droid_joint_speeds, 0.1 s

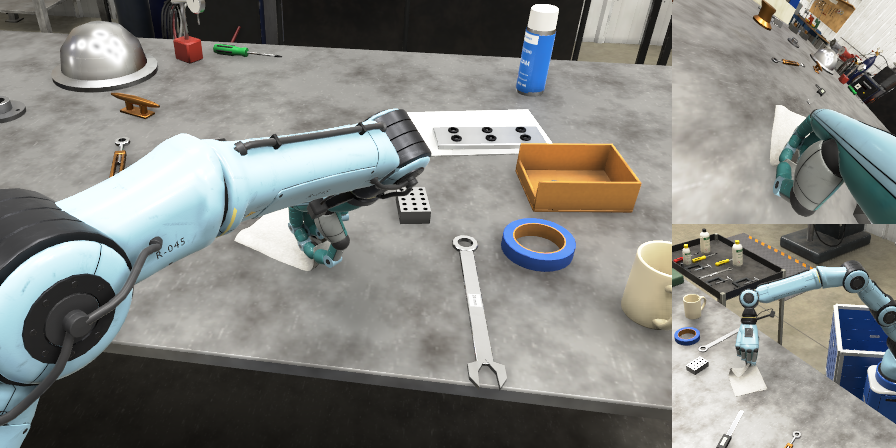R joints 76 33 2 71 39 72 -91, 549 -684 919, 0 1 -100, 100 6 0, 0, tips 21 45 127, 23 61 129, 8 54 74, -12 51 67, -26 50 60. Camera -61 -275 1500, 66 -48 -58, -59 -81 0

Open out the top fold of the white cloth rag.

[0.00, -0.05, 0.02, 0.06, 0.02, -0.09, 0.01, 1.00, 0.000, 0.000, 0.000, 0.000, 0.000, 0.000, 0.000, 0.000, 0.000, 0.000, 0.000, 0.000, 0.000, 0.000, 0.000]
